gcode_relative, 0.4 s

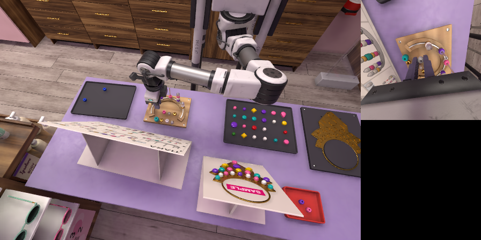R 557 -262 66, 0 0 -100, -100 0 0, 14. Base. Camera 975 -77 714, -48 -10 -87, -19 98 -1

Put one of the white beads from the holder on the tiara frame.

G91 G1 X-45.9 Y-2.3 Z40.2 A0.0 B0.0 C0.0 S8.8
